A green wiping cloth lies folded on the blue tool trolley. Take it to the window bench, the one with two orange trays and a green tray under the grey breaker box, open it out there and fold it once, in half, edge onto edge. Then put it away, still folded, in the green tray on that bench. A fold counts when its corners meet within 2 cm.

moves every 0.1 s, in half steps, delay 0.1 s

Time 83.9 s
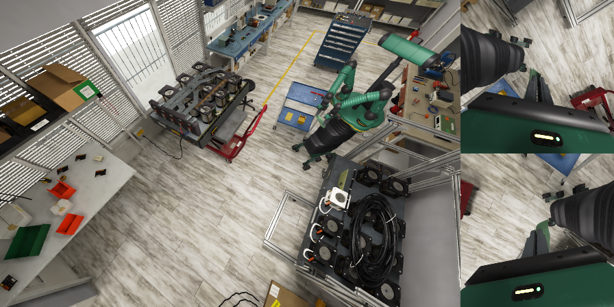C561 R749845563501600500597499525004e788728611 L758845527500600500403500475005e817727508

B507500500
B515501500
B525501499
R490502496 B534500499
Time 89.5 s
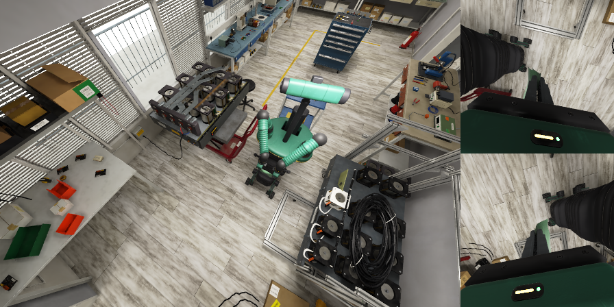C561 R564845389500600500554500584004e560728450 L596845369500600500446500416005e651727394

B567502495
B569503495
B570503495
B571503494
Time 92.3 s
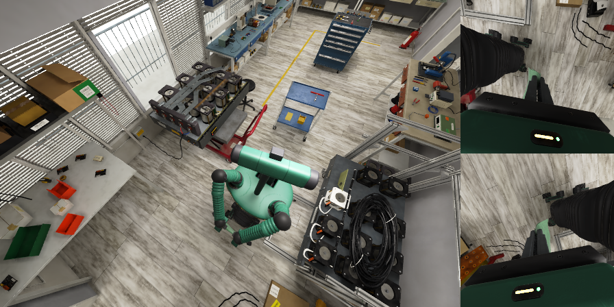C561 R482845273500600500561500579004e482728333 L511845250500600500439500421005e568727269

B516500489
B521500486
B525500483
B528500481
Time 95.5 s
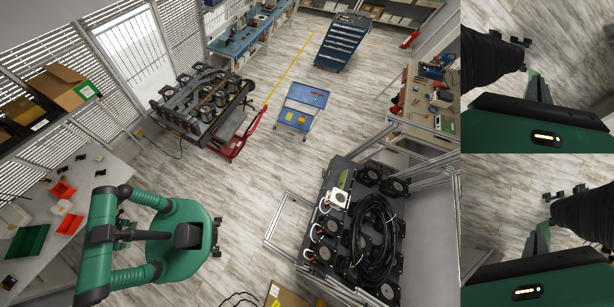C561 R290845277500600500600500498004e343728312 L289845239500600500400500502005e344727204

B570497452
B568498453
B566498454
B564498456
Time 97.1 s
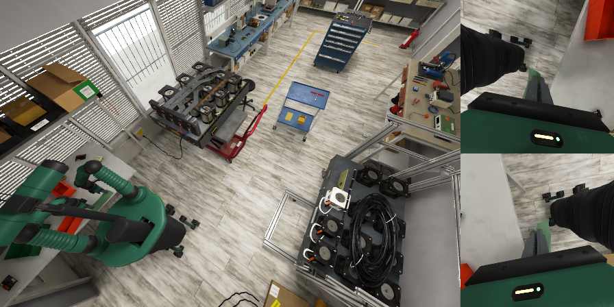C561 R216845344500600499588500452004e277728353 L198845311500600500412500548005e227727258

B525500483
B521500486
B517500488
B513500491
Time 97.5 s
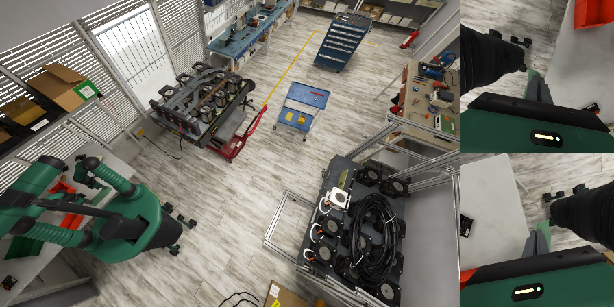C561 R210845353500600499585500448004e272728358 L191845320500600500414500552005e218727266

B509500494
B505500496
hold
hold
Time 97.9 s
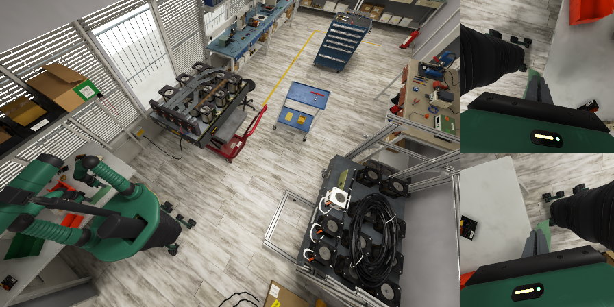C561 R209845355500600499585500447004e271728359 L189845323500600500415500553005e215727268

hold
B506502500
B519505500
B533509500
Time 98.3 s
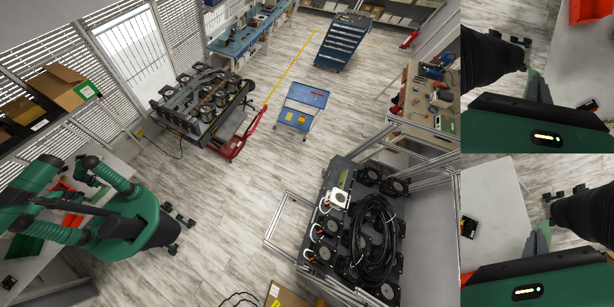C561 R207845356499600500585501447004e267728361 L188844324499600500415499553005e211727269

B544512500
R488502500 B551514499
B553514499
B550514500
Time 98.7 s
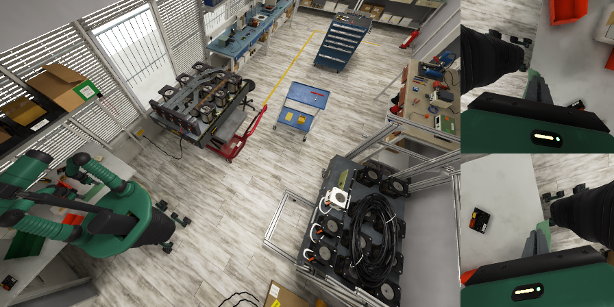C561 R188845362500600499585500447004e251728365 L168845330500600500415500553005e196727274

B542512500
B530508500
B516503500
hold
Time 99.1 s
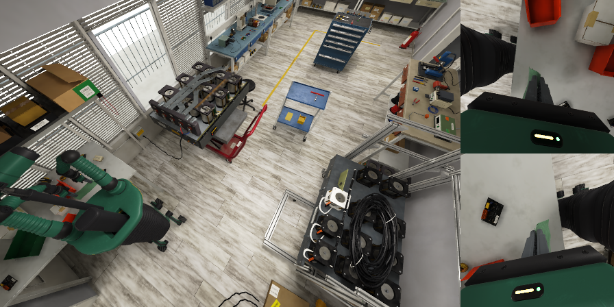C561 R170846366501600500585499447004e233728371 L150846334501600500415501553005e177727279

hold
hold
hold
hold
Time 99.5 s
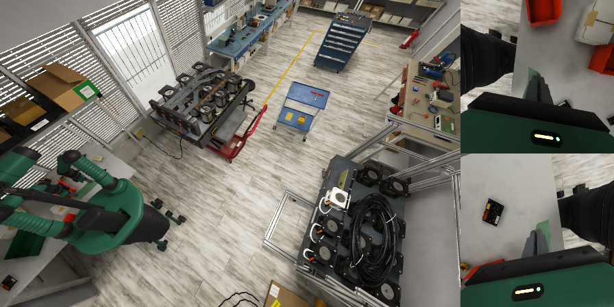C561 R172845366500600500585500447004e233728371 L152845335500600500415500553005e177727279

hold
hold
hold
hold
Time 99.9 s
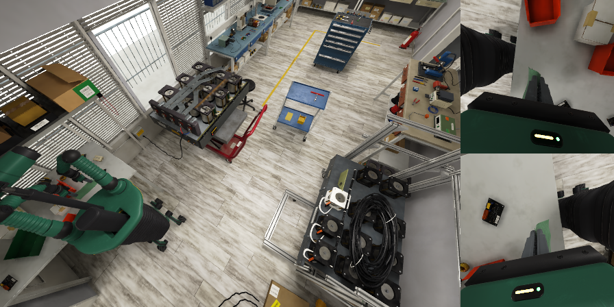C561 R171845366500600500585500447004e232728371 L151845335500600500415500553005e177727279

hold
hold
hold
R502496498e502506498 L502496498e502506498
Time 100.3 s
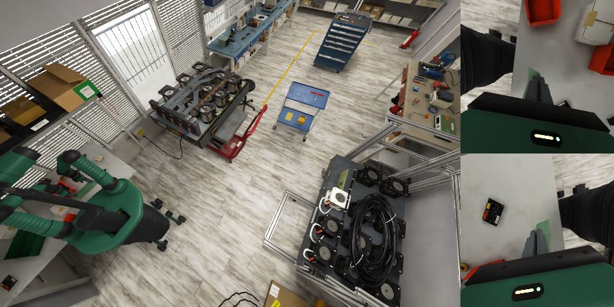C561 R171845366500600500585500447004e232728371 L151845335500600500415500553005e177727279

Re507508495 Le505510495
Re507512493 Le509512495
Re509514493 Le509514493
Re512518492 Le511518494
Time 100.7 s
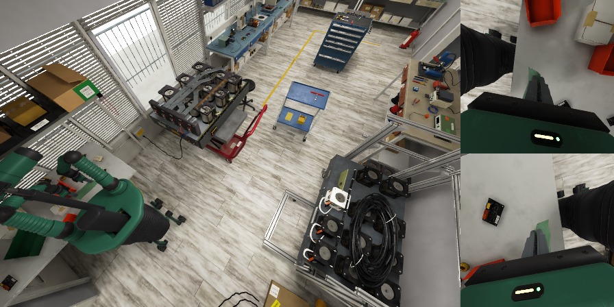C561 R171845366500600500585500447004e234730370 L152845334500600500415500553005e179729278

Re512520490 L500496498e514522492
R502496500e514524488 Le516524491
Re515526486 Le516528491
Re515530484 Le518530491
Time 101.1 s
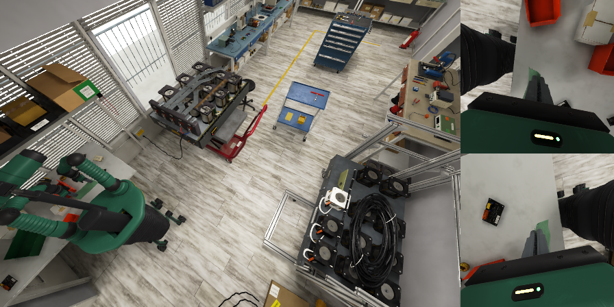C561 R171845366500600500585500447004e238734367 L152845334500600500415500553005e182734276

Re515532482 Le518534491
Re516534480 Le520536491
Re515536482 Le520536491
Re513536482 Le517538493
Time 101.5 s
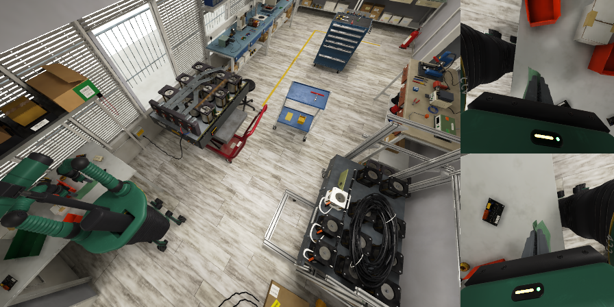C561 R171845366500600500585500447004e241741362 L152845334500600500415500553005e187741274

Re513536482 Le515538493
Re511538484 Le515538494
Re511538484 Le515538494
Re509538485 Le513540496
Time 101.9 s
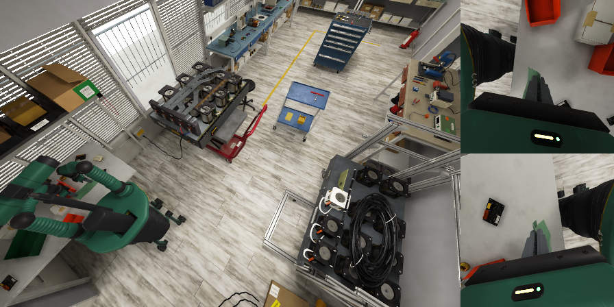C561 R171845366500600500585500447004e244749358 L152845334500600500415500553005e191749272

Re509538485 Le511540496
Re508540487 Le511540496
Re506540487 Le511542498
Re506542489 Le509542497
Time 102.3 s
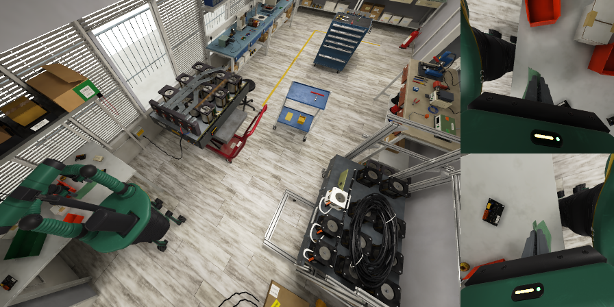C561 R171845366500600500585500447004e246757354 L152845334500600500415500553005e194757271

Re506542491 Le507542497
Re503542492 Le506542499
Re503538494 Le504538499
R502500498e500530498 L502500498e502532500
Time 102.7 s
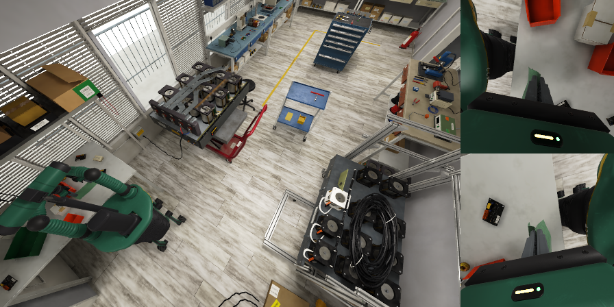C561 R171845366500600500585500447004e248765352 L152845335500600500415500553005e196766271

Re500524500 Le500524500
Re500520500 Le500520500
hold
Re500512502 Le498512502
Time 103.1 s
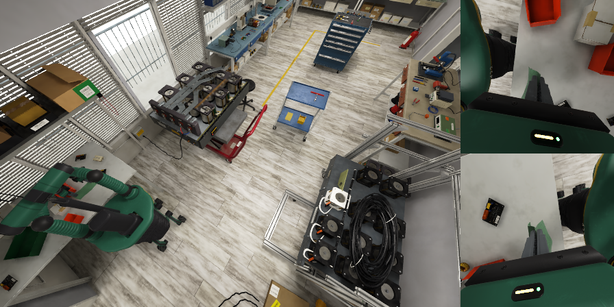C561 R171845366500600500585500447004e248769351 L152845334500600500415500553005e196769271

hold
hold
hold
hold
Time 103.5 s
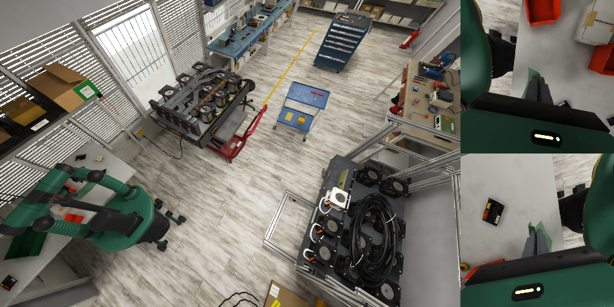C561 R171845366500600500585500447004e248770351 L152845335500600500415500553005e196771271

hold
R514514490497500495500 L512514488497500495500
R526534478493500491500 L524534476495500491500
R541554464492500486500 L539554464492500486500
R550566456489500482500 L551566454489500482500
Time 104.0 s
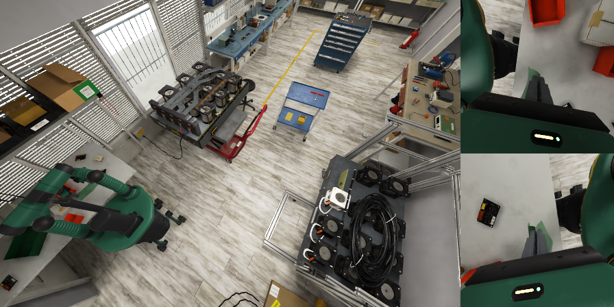C561 R175850363505600497585494447004e248770351 L155850332505600498415505553005e197770270

R557574451487500480500 L555574449485500479500
R557578449487500480500 L556578447485500479500
R557578449487500480500 L558580447485500479500
R553576452487500480500 L553576450487500480500
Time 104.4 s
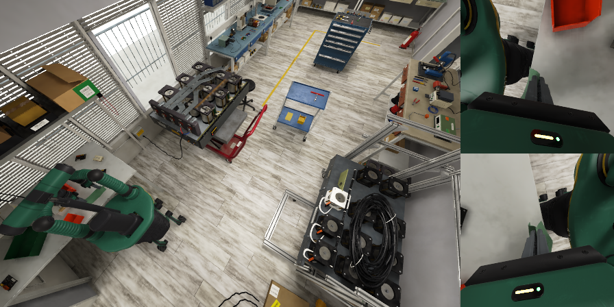C561 R186866353519598488583478448004e245771356 L166866321519598488417522551005e195771271

R529570471491500484500 L527570470491500484500
R501564492493500491500 L499564492494500489500
R480552511 L478552508
R468540521502500502500 L469538517502502502500
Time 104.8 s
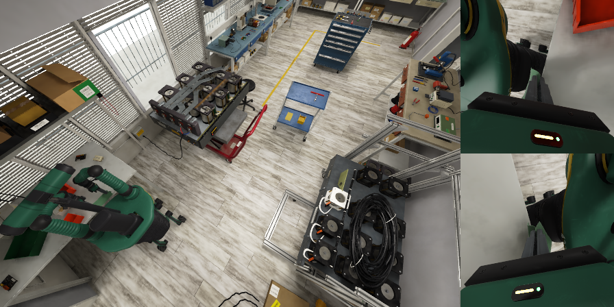C561 R190881348529594482580466450004e236776368 L170881317529594482420534549005e183774274

R466528523507500509500 L466528521506502511500
R468522523510500514500 L466522521509500516500
R468518521511500518500 L468516519511500518500
R468516519511500518500 L469514517511500518500
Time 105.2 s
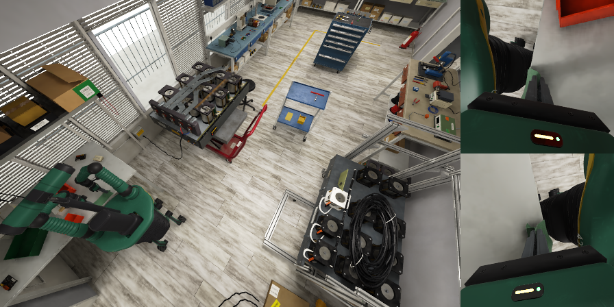C561 R183888353523596485582473449004e232778371 L163888321523596486418527551005e179775276

R470514519511500516500 L471514517509500518500
R474512520511500516500 L473512518509500516500
R479510517509500516500 L477510514509500516500
R482508513510500514500 L482506511508500514500
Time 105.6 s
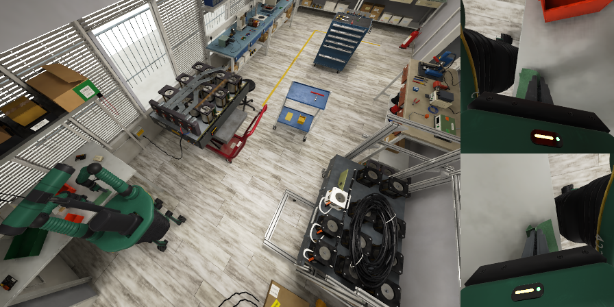C561 R177891356512599492584486448004e232778369 L157891325513599493416515552005e180775276

R484506511508500512500 L485504507508500514500
R486506512508500512500 L485506507508500514500
R488506510508500512500 L485506507506500513500
R488506510508500512510 L486504508506500511510
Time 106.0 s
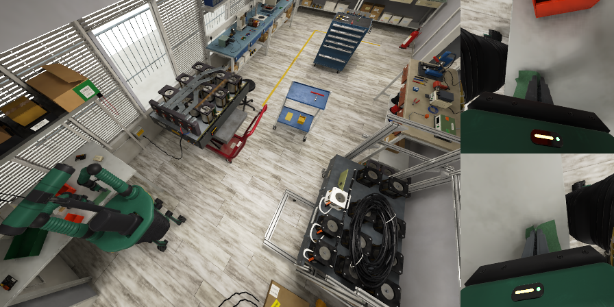C561 R175893358505600496585494448004e233777368 L155893326505600498415506553005e181775276

R488504510505500507508 L487502506505500507507
R486500508504502503513 L486500508501500504511
R486500510 L485500507
R486500510500500500520 L486500508500500500520
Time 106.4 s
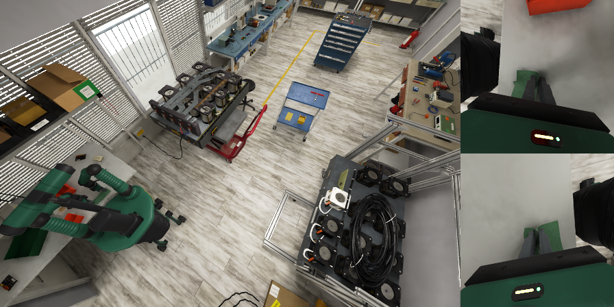C561 R172894360500600500585500447023e232777368 L152894328500600500415500553023e181775276

R488500508 L486500508
R488500508500500500512 L488500508500500502512
R486500510 L486500508
R486500510500500500513 L486500508502500500512
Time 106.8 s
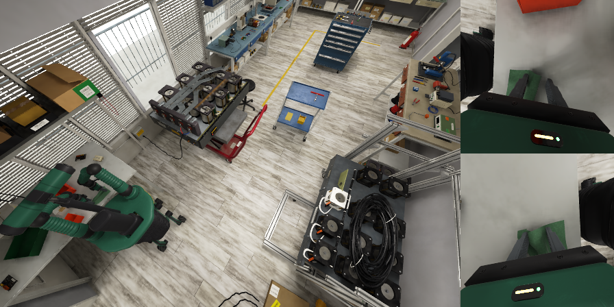C561 R169894361500600500585500447047e231778369 L149894329500600499415501553048e179776277

R486500510 L486500508502500500500
R488496508 L489496506
R495482505 L493482503
R502466498502500500497 L502464498
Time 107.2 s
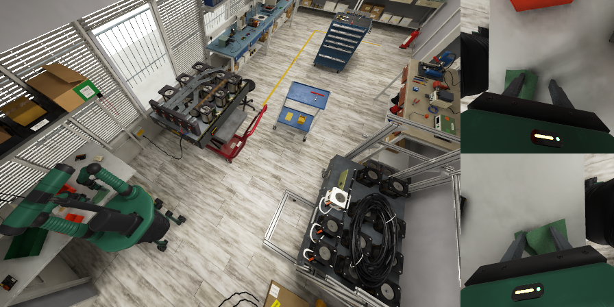C561 R167894363500600499585500447060e230779370 L147894331501600500415501553060e177777278

R518448489 L518446491
R532436481 L532436481
R543436475 L541436473
R546442471 L546442471
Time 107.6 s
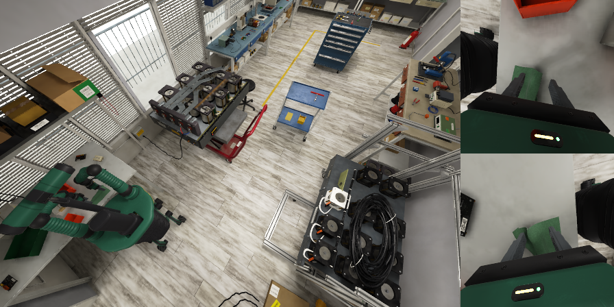C561 R171883361499600501585501447057e240773361 L151883329500600501415500553060e190772272

R539456474 L541456477
R527470482 L529470483
R514484490 L514484490
hold
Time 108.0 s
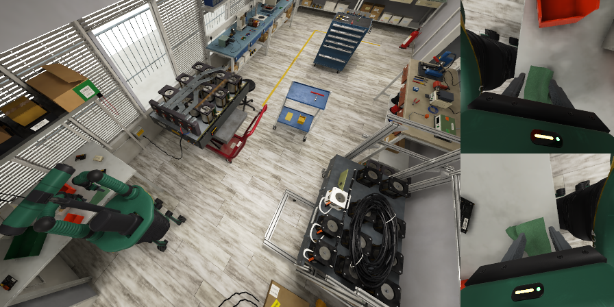C561 R178875356499600501585501448057e247770350 L158875324500600501415499553060e201770269

hold
L502498500
hold
hold
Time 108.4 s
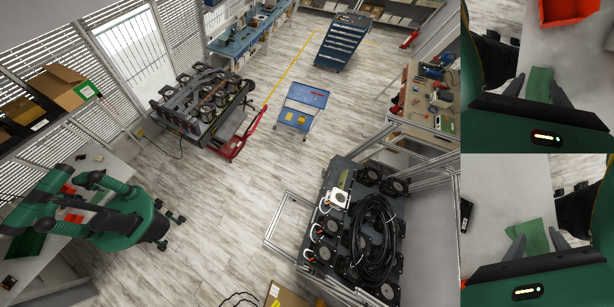C561 R178875356500600500585500447057e247770351 L158875324500600500415500553060e200770269

R502518498 L504518501500500500497
R502540498 L504540503
R500558500 L503558505
R500562500 L503562507
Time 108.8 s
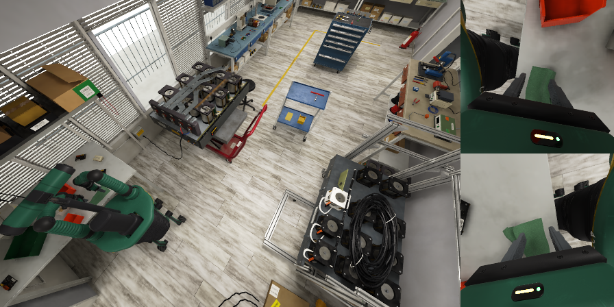C561 R178879356500600500585500447057e245771354 L158879324500600500415500553057e197770270

R502556498 L504554503
R502544498 L504542501
R502534498 L504532499
R502526500 L502524500
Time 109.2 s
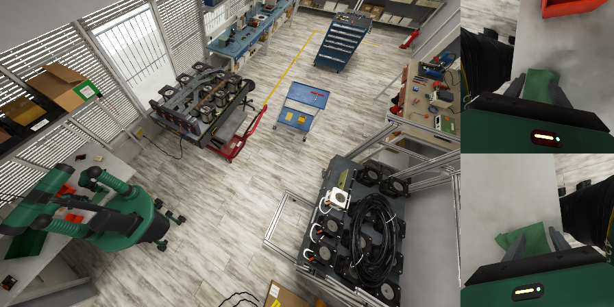C561 R178891356500600500585500448057e238774362 L159891325501600500415501553057e189772274

R502514498 L502512500
L502504498
L502504498500500500497
R502504500 L502504498500500500496
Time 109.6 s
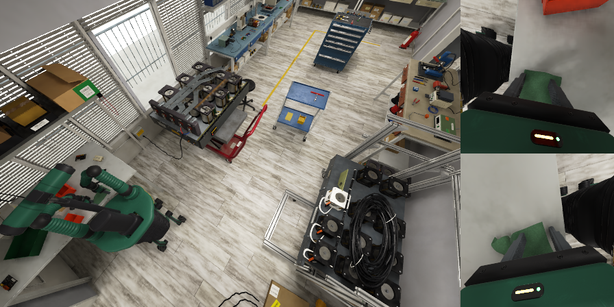C561 R178894356499600501585501447057e237774363 L159894325499600501415499553056e187773275

hold
L502504498498500498503
hold
hold
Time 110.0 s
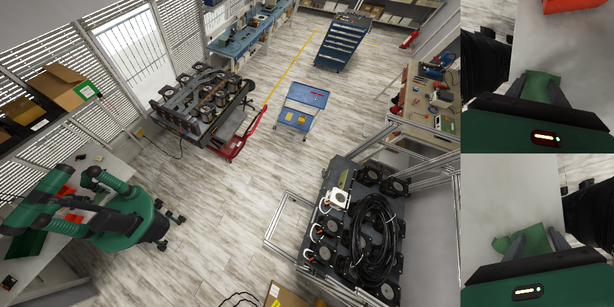C561 R178894356499600501585502448057e237774363 L159894325499600501415499552056e187773275

hold
L503504496498500500506
L505504495498500500512
L507504495
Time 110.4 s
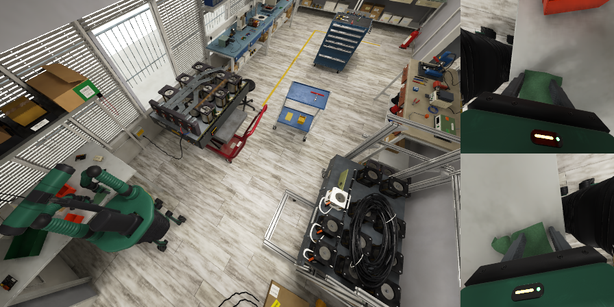C561 R178894356499600501585502448057e237774363 L159894325499600501415499553067e187773274

L507504495
hold
hold
hold
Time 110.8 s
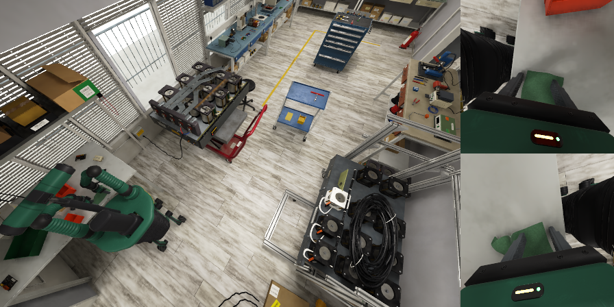C561 R178894356499600501585502448057e237774363 L160894325498600501415498552068e188773274

R500504502498502498493 L500502498499500496493
R497504504498502498487 L498502500499500496486
R497504504498500498500 L496504501
R500504502498500498494 L496504501498502498492
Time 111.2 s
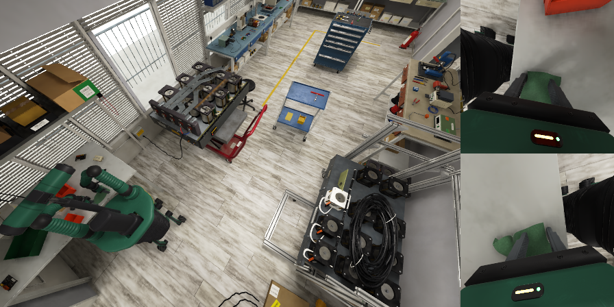C561 R177894357499600501585501447044e236775363 L159894325499600501415498552054e188773274

R497504504 L493504503
R495504503498500498494 L493504503498500498493
R495506505 L491504505
R495506503500500500495 L493504503498500498494
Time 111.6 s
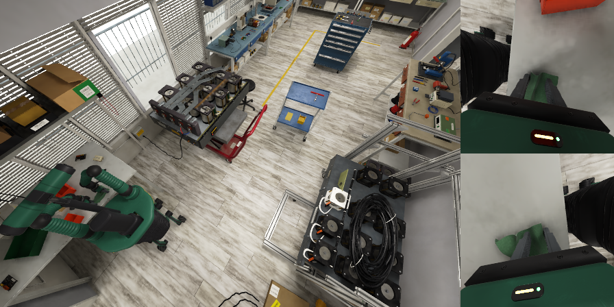C561 R176894357499600501585501447032e236775364 L158894326499600501415499553039e186773275

R495506505 L493504505
R495506503498500498494 L493504503498500500493
R493504505 L491504505
R495506503498500498495 L491504503498500498494
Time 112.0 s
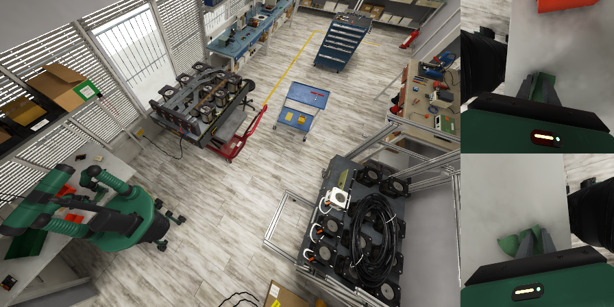C561 R175894358499600501585501447021e234776365 L156894327499600501415499553026e184774276

R495506505 L491504503
R495506503500500500494 L491504503498500500493
R493506505 L491504505
R495506505500500500497 L491504505500500500493
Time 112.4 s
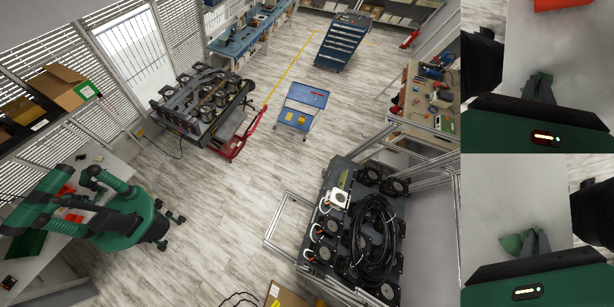C561 R174894359499600501585501447009e234776366 L155894328499600500415499553014e183774276

R493506505 L491504505500500498493
R493506505498500498495 L491504505
R493506505 L491504505
R493506505 L491504505
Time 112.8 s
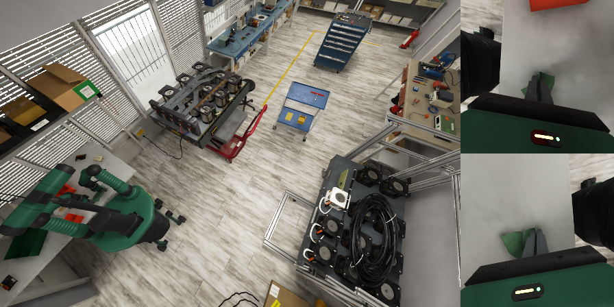C561 R173894359500600500585500447003e233777367 L153894329500600501415500553006e181775277

hold
hold
R500506502
hold
R500506502500500500500
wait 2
R497490504 L496488501
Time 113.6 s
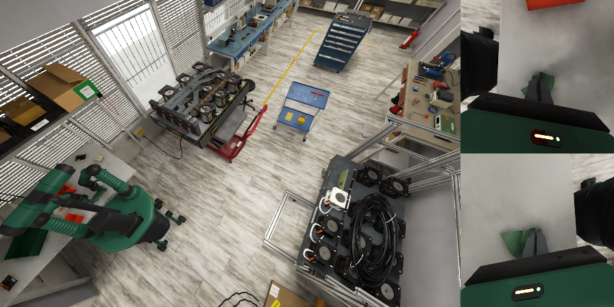C561 R172894359499600500585501447003e233777367 L153894329500600500415500553006e181775277

R495472505 L493472503
R495458505500502500500e519492495 L493460503500500500495
R498452502 L498454502
R498450502 L498452502
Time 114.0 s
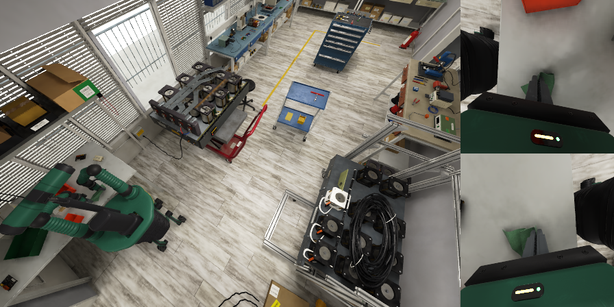C561 R171889361499600500584501446003e236775365 L151888330500600500415500553003e184774275

R495450503 L495452503500502500500
R493448505 L493448503
R493444503 L493444505
R495440503 L493440505
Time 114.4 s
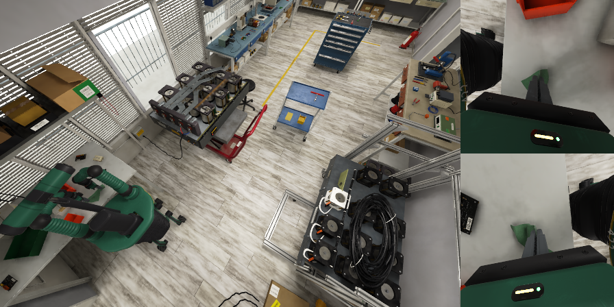C561 R170878361499600500584501446003e240773362 L150878331500600501416500554003e189772273

R495438505 L493438503
R495436503 L495436503
R498436502 L498436502
R500436500 L500436498
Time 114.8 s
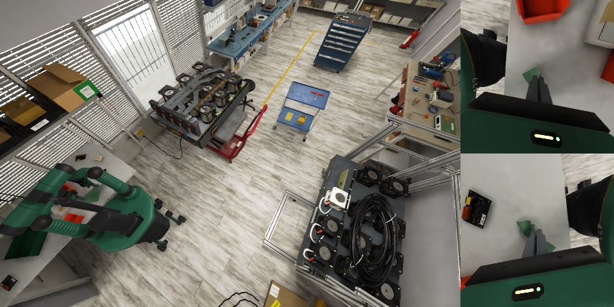C561 R168865362499600500584501446003e243772357 L148865332500600501416500554003e193771271

R505436497 L505438497
R507444495 L507444497
R507454497 L505454497
R504474499 L502474498
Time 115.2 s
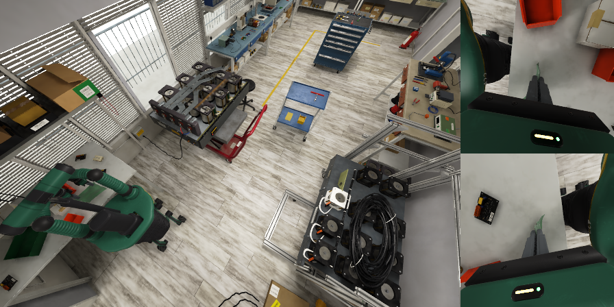C561 R169853362499600500584501446003e246771353 L149853331500600501416500554003e197771270

L502490498
R500498500
hold
R502498498500502500500
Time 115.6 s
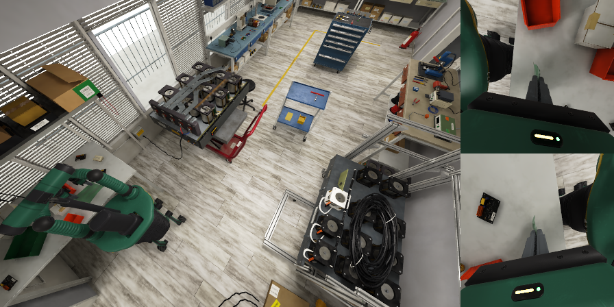C561 R169851362500600500584500446003e246771353 L149851331500600500416500554003e197770270

hold
hold
hold
hold
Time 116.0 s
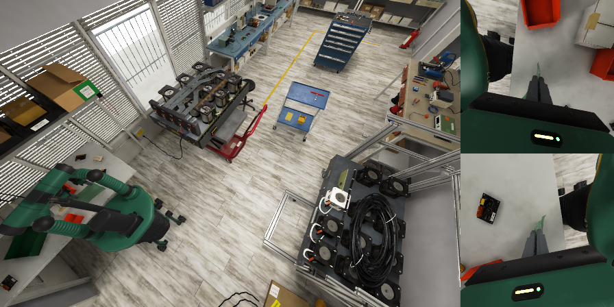C561 R169851362500600500584500446003e246771353 L149851331500600500416500554003e197770270

hold
hold
hold
hold
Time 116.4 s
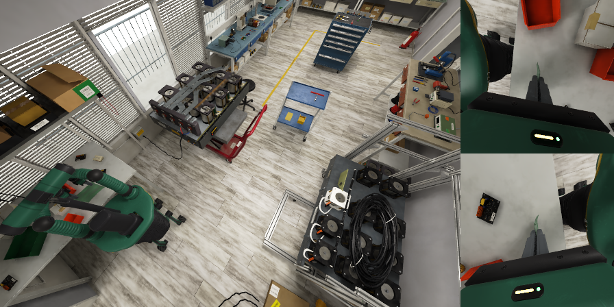C561 R169851362500600500584500446003e246771353 L149851331500600500416500554003e197770270

hold
hold
hold
hold
